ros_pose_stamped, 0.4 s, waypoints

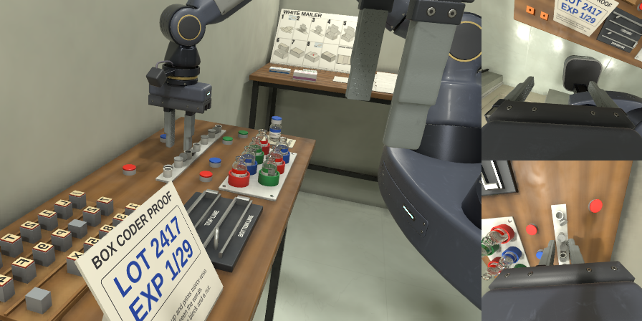R 554 -177 58, 0 0 -100, 97 -24 0, 27. L 329 292 282, 0 0 -100, 0 -100 0, 110. Camera 425 597 353, 0 -92 -38, -100 -4 9
right_pose: {position: {x: 0.5542, y: -0.1772, z: 0.0577}, orientation: {x: -0.786, y: -0.618, z: 0.002, w: 0.000}}
right_gripper: {position: 0.0266}
left_pose: {position: {x: 0.3287, y: 0.2921, z: 0.2823}, orientation: {x: -1.000, y: 0.000, z: 0.001, w: 0.000}}
left_gripper: {position: 0.1100}

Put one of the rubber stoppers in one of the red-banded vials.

right_pose: {position: {x: 0.5534, y: -0.1740, z: 0.0283}, orientation: {x: -0.787, y: -0.617, z: 0.001, w: 0.000}}
left_pose: {position: {x: 0.3285, y: 0.2921, z: 0.2823}, orientation: {x: -1.000, y: 0.000, z: 0.000, w: 0.000}}
